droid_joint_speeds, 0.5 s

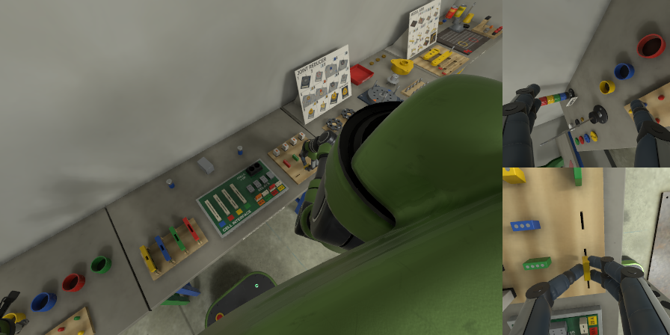R joints 57 11 80 32 -72 117, 382 -602 54, -6 0 -100, -100 -1 6, 3, tips 0 -10 144, 12 10 146, -12 10 146. L joints 36 1 120 0 -109 0, 473 510 248, 63 47 -62, -50 -37 -78, 126, tips 0 75 145, 12 -74 147, -12 -74 147. Torso joints 775. Base. Head -37 57. Camera 89 -44 927, 43 -33 -84, -60 -80 0

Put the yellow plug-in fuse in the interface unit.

[-0.43, -0.39, 0.58, -0.25, -0.02, 0.50, 1.00, 0.000, -0.002, 0.003, 0.000, 0.000, 0.000, 0.000, 0.000, 0.000, 0.00, 0.00, 0.00, 0.00, 0.00, 0.00, 0.00, 0.000, 0.000, 0.000, 0.000, 0.000, 0.000, 0.000, 0.000, 0.000, 0.000, 0.000, 0.000, 0.000, 0.00, 0.00]
